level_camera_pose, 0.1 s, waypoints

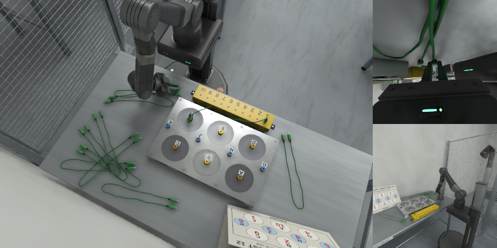R -53 1176 674, 73 64 22, -29 1 96, 12. Base. Camera 1195, 0 93 38, 100 0 0
R487794419573564522471501596012 B500500500

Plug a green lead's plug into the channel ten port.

R486791418573564523470500595000 B500500499
